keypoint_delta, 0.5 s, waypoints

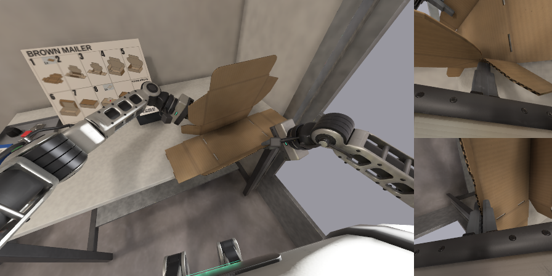R 213 386 314, -28 83 48, -40 -56 73, 3. L -18 360 408, 82 57 -4, -56 82 13, 0. Base. Head -12 48. Camera 1278, 0 74 67, 100 0 0

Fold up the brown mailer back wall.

R488487520518513472520524468 L473511502506492503505491508 B500500500 E502499
